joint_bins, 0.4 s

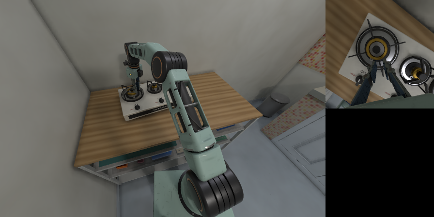R joints -17 54 17 52 -10 71 -35, 639 303 1005, 5 10 -99, 91 -42 0, 22. Torso joints 379. Camera -2 132 1513, 66 -2 -75, -3 -100 0

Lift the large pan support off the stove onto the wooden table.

128 129 128 128 128 127 128 1 128
